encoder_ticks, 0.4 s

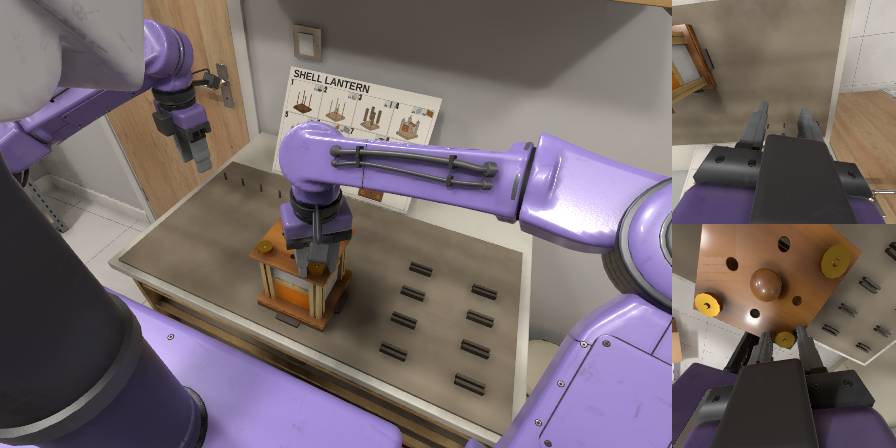R joints 137 17 72 111 -21 -89 69, 346 16 185, -1 0 -100, 62 -79 -1, 37. L joints 108 69 96 103 -22 -143 -104, 461 345 217, 0 0 -100, 28 96 0, 44. Torso joints 724. Base. Camera 39 -136 626, 65 26 -71, 40 -92 3
3606,2244,2865,3311,1806,1033,2828,37,3280,2836,3136,3223,1799,423,870,44,724,0,0,2048

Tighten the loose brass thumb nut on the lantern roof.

3445,2279,3005,3313,1739,887,2331,37,3281,2835,3135,3221,1801,421,871,44,724,0,0,2048
